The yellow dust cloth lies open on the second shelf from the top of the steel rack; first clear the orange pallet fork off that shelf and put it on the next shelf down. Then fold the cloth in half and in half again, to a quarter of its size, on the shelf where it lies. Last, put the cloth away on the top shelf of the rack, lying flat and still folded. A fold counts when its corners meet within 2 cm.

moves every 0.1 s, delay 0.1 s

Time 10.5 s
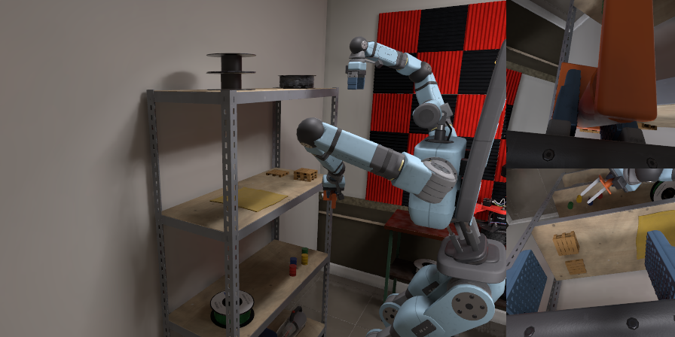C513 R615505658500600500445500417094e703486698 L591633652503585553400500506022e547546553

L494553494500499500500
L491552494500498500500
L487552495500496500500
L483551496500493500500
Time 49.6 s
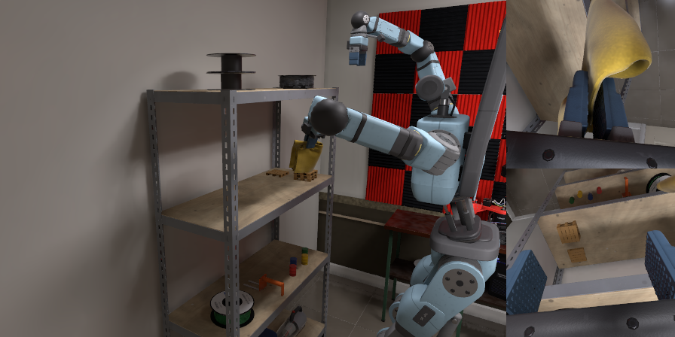C513 R615477658500600500445500417094e702460698 L557560612482593533545538419010e552519498

R500482500e500480501 L500481500e500481500
R500480500e500480500 L500480500e500480500
R500480500e500480500 L500481500e500480500
R500480500e500480500 L500480500e500480500
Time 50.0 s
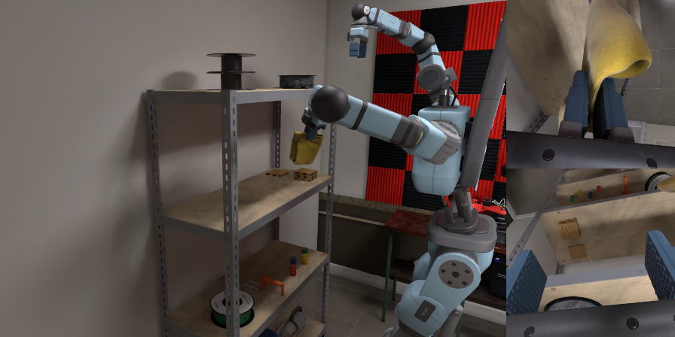C513 R615469658500600500445500417094e702451698 L557551612482593533545538419010e552511498

R500482500e500480501 L500482500e500481500
R500487500e501481502 L500487500e499482500
R500493500e501488501 L500493500e500489500
hold
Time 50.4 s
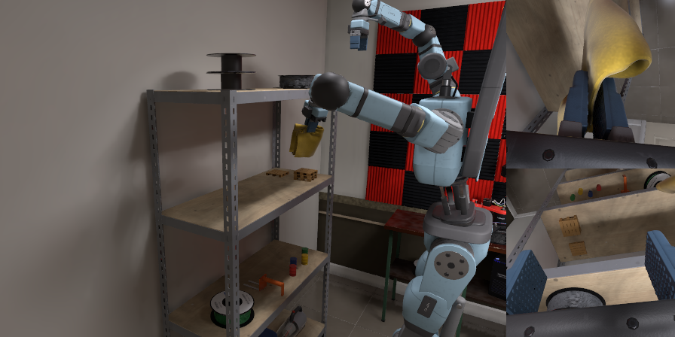C513 R615463658500600500445500417094e702444698 L557545612482593533545538419010e552503498

hold
L499499500
hold
hold
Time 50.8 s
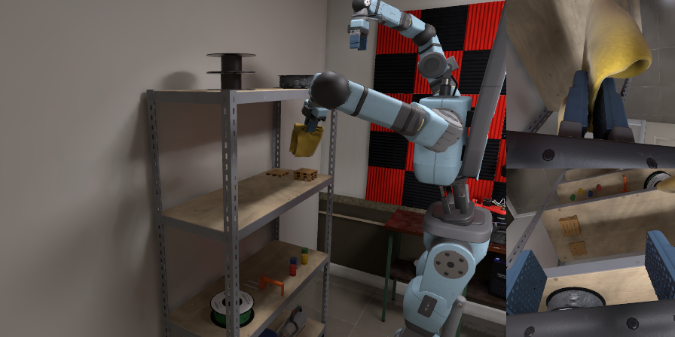C513 R615463658500600500445500417094e702444698 L556545612482593533545538419010e552504498

hold
hold
L500500500
hold
hold
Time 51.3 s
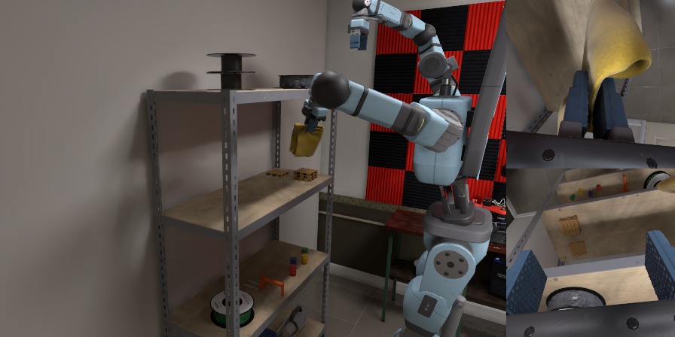C513 R615463658500600500445500417094e702444698 L556545612482593533545538419010e552504498

R500500500
hold
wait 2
L500486500501499500500
L500470501503499501500
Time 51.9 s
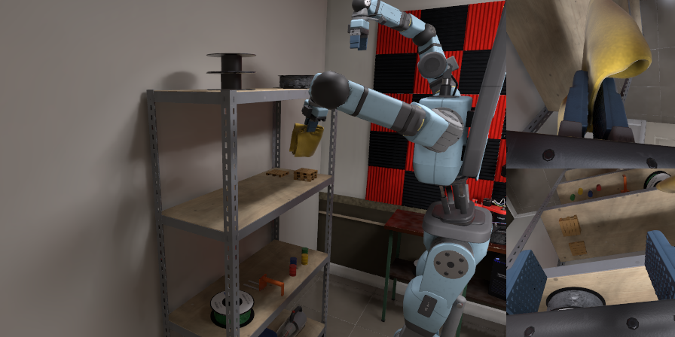C513 R615463658500600500445500417094e702444698 L556545612482593533545538419010e552503498

L500457501504498502500
L501450502505498503500e508482498
L501446502505498503500e509480499
L501445502505497503500e508481501
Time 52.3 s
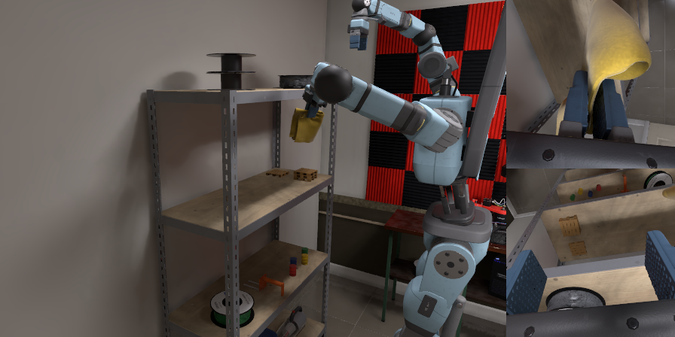C513 R615463658500600500445500417094e702444698 L556525613478590538545544422010e555496497

L500446503505497503500e507482502
L500446503505498504500e508481502
L500446502506498504500e508482503
L500446502506498503500e508482505
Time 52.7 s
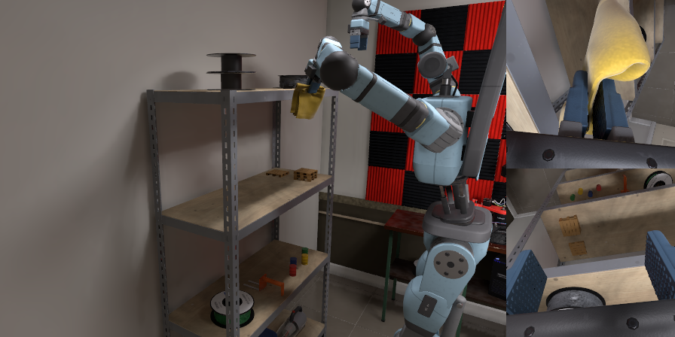C513 R615463658500600500445500417094e702444698 L557501614472585544545552427010e558488498

L500446502505498503500e508482506
L499446503505498503500e509481509
L496448509506497504500e508480514
L491453518505495504500e507479521
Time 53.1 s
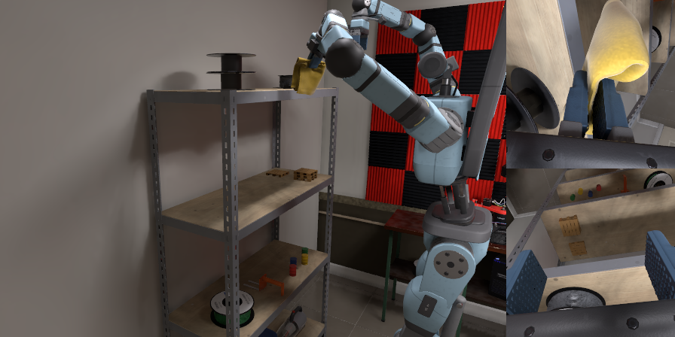C513 R615463658500600500445500417094e702444698 L556477615467581549545559433010e562479503

L483466530504494503500e504480531
L476480540503493502500e502484537
L472493546502492502500e500488541
L470502547502492501500e499492542
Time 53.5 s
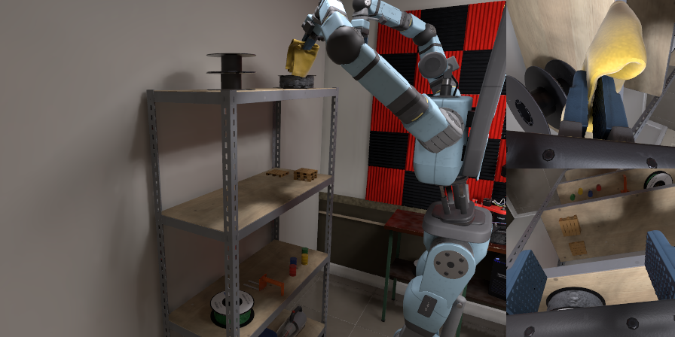C513 R615463658500600500445500417094e702444698 L548463629460577550548564440010e563472519

L470506546502493501500e499495543
L471506545501493501500e501497545
L472507545501492501500e502498547
L472506546501492501500e504500549
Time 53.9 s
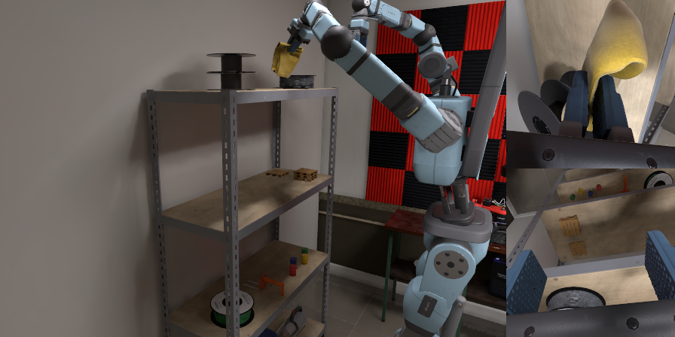C513 R615463658500600500445500417094e702444698 L536465649454576546554565446009e564470539

L471507547501493501500e506502551
L471506547501493501500
L471506546501492501500
L472507545501492501500
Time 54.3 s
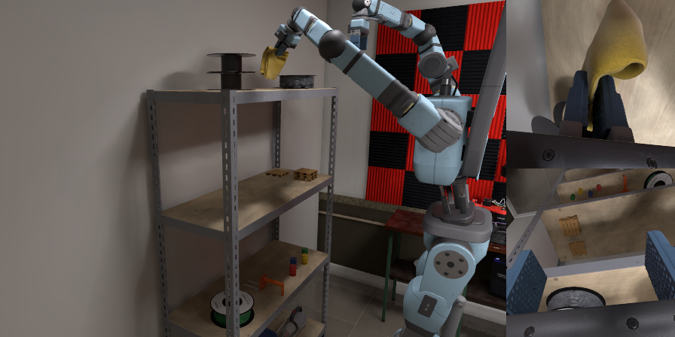C513 R615463658500600500445500417094e702444698 L523467669449576541559565453009e568472564

L475512541501493501500
L480519534499494499500
L490526518498496496500
L502531502497499495500
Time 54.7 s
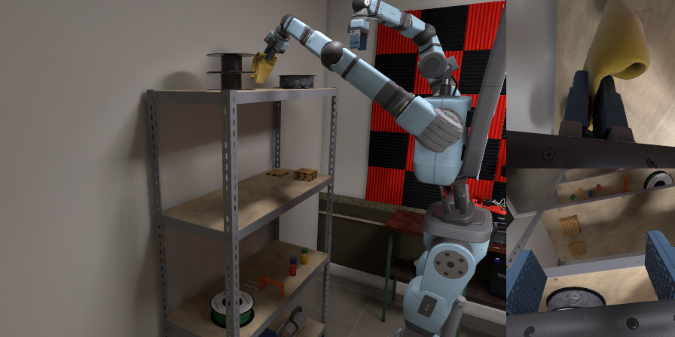C513 R615463659500600500445500417094e702444698 L514473685447577535565563457009e574479585

L510530490496500494500
L516526484496499493500
L521523484496499493500
L524522486495500493500
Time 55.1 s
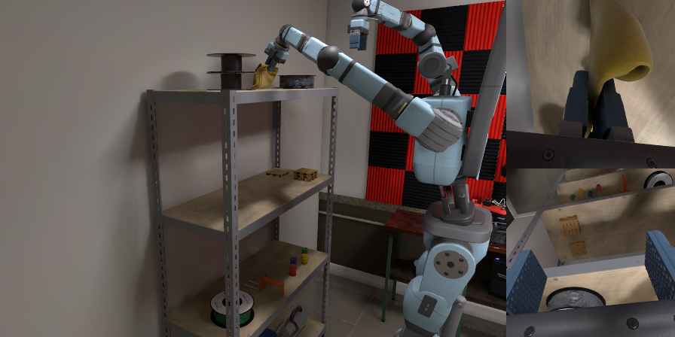C513 R614463658500600500445500417094e702444698 L519485681454584530570555455009e567480576

L524521487495500492500
L522518487495500492500
L521516485495500492500
L521514485495500492500
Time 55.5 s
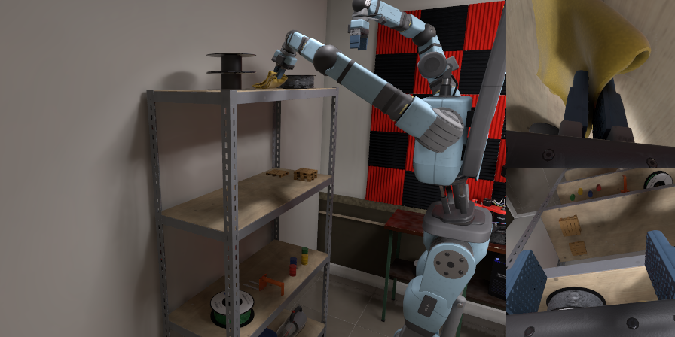C513 R615463659500600500445500417094e702444698 L529494675463590524575544451009e563480568

L520512487496500493500
L518512489496500494500
L513512492496500494500e498500494
L508512495497500495500
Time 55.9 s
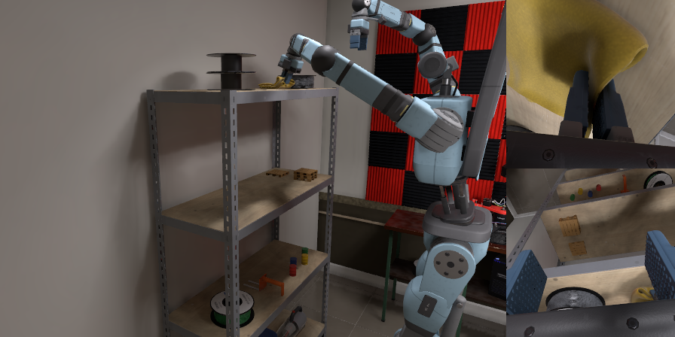C513 R615463658500600500445500417094e702444698 L537500670471594519578535449009e561481564

L504507498
L501503499
L500502500499500499500
hold
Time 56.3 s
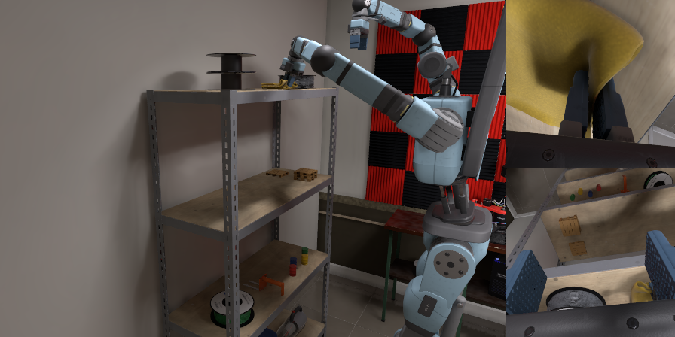C513 R615463658500600500445500417094e702444698 L539502669474595518579532448009e561481564

hold
L500501500499500500540
L500501500499500500540
L500502501500500499540
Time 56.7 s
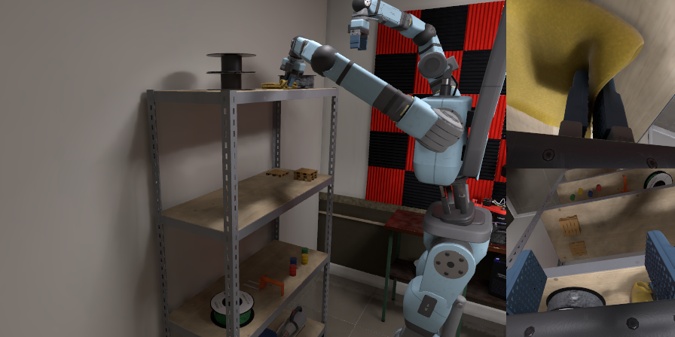C513 R615463658500600500445500417094e702444698 L539502669474595517579531448009e561481564

L499502501500500499540
L499500500500500500522
hold
hold
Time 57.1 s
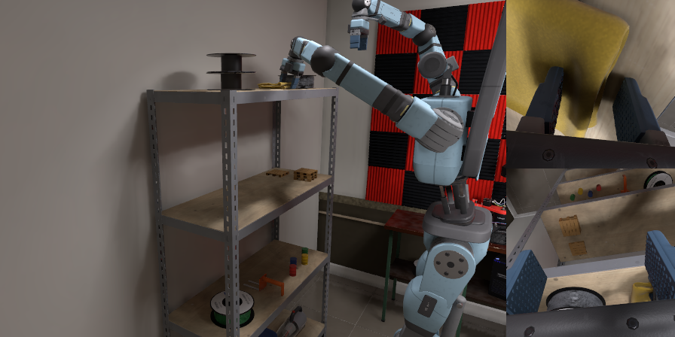C513 R615463658500600500445500417094e702444698 L539502669474595517580531448060e561481564

hold
hold
hold
L500498500
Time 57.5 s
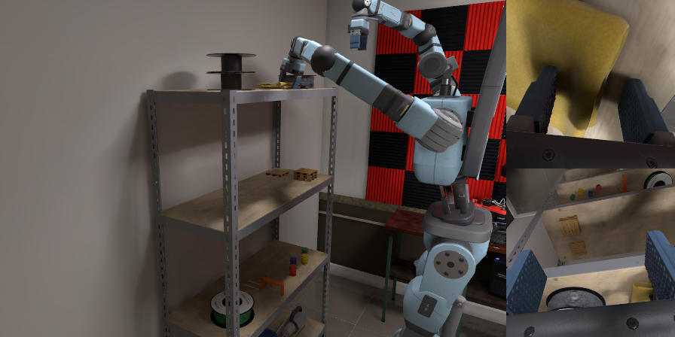C513 R615463658500600500445500417094e702444698 L539502669474595517580531448060e561481564

L502491499
L505482497
L507476496
L509472496501500502500
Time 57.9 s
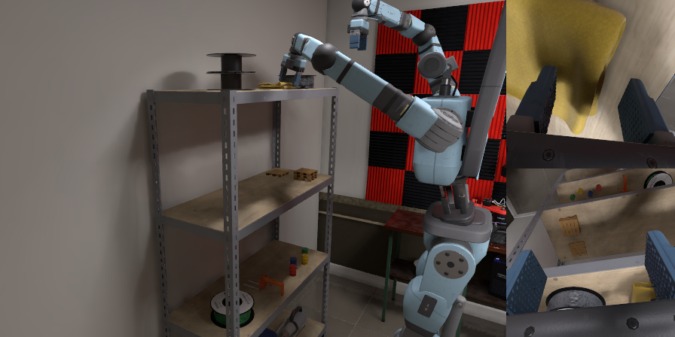C513 R615463658500600500445500417094e702444698 L540495668474595517580531448060e563478564

L512469497503501504500
L512468497504501506500
L511472498504500507500
L509480499503500506500
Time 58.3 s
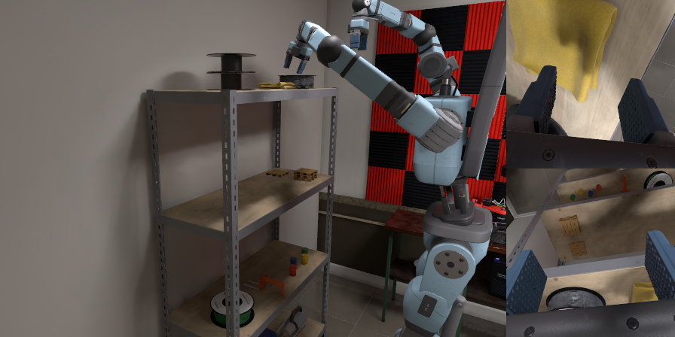C513 R615463658500600500445500417094e702444698 L546482667466592522576540449060e567472562

L505490500
hold
hold
hold
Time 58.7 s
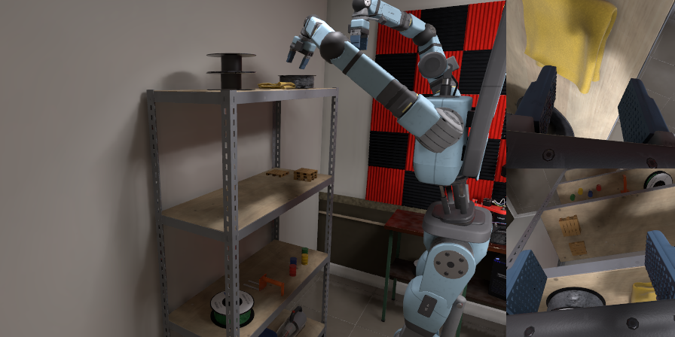C513 R615463658500600500445500417094e702444698 L547479667464590523575543450060e568471561

hold
L499500499500500500460
L492505496498500496460
L484511493495500492460
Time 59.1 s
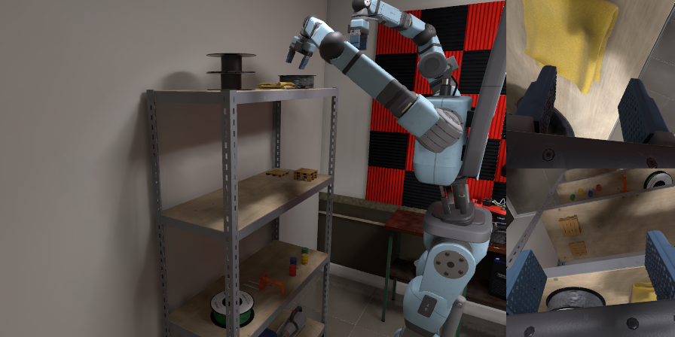C513 R615463658500600500445500417094e702444698 L546480666466591522576540449052e567472562

L477516491493499489460
L474518489492499488478
L475518489492500488500
L479518490493500489500
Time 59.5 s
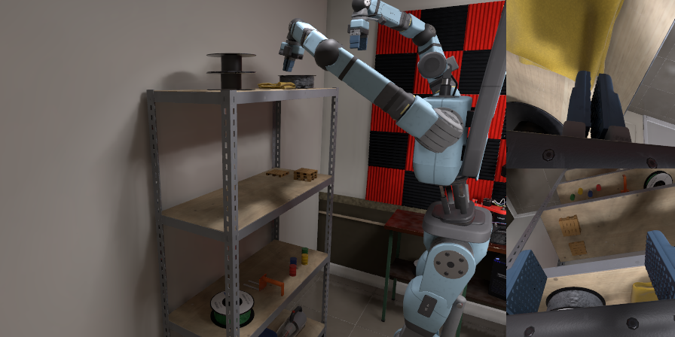C513 R614463658500600500445500417094e702444698 L535488661483598511582520446006e563478565

L486519493495500492500
L493519496497500496500
L498517498
L500514499
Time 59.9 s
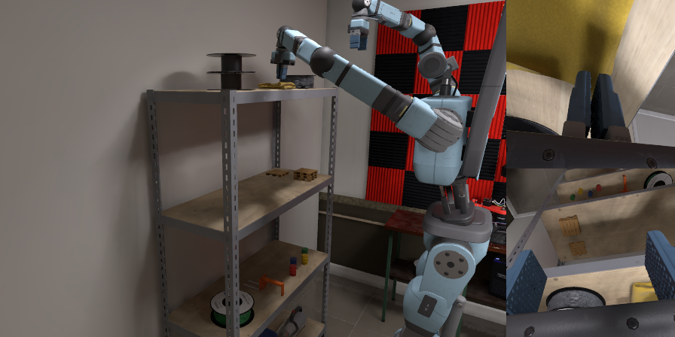C513 R615463658500600500445500417094e702444698 L531496659491599506583511445006e560482565

L502510499
L504506498
L506503496e499497494
L507502496e500496493
